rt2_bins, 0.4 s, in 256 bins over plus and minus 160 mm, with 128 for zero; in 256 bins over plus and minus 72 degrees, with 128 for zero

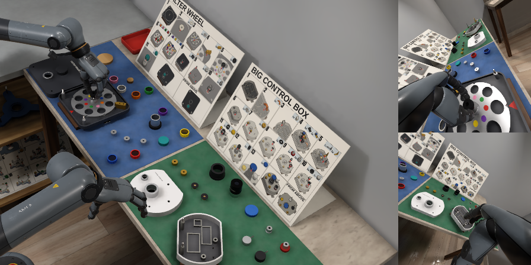R 465 -317 1073, 0 0 -100, 100 0 0, 96, tips 17 -13 122, 29 106 123, 6 107 125, -18 107 121. L 540 277 930, -1 0 -100, -64 77 0, 11, tips 17 -26 124, 25 -63 125, 6 -45 63, -14 -43 56. Base. Camera 291 -1117 2180, 30 64 -71, 93 -35 8

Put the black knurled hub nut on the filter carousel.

0 128 128 128 128 128 128 0 128 128 128 128 128 128 128 128 128 128 128 128 128 128 127 128 128 128 255 128 128 128 128 128 128 128 128 128 128 128 128 128 128 128
